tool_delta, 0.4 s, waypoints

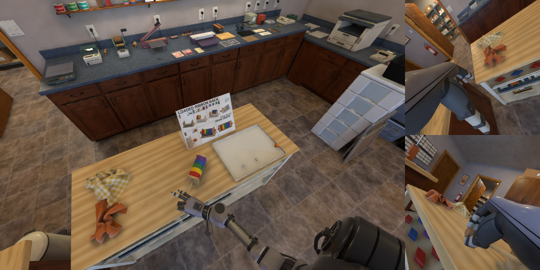R -112 872 184, -62 76 17, -70 -64 31, 19, tips 13 26 126, 21 59 125, 5 60 125, -20 145 97, -44 122 86. L -426 721 -200, 0 100 0, 67 0 -74, 96, tips 15 12 123, 26 -105 124, 5 -106 125, -16 -106 122, -40 -102 103. Base. Head -42 52. Camera 946, 0 79 61, 100 0 0

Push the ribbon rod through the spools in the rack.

R489501501500500500485t502518496i499492498m500491496r500501499l500500500 L500500500 B500500500
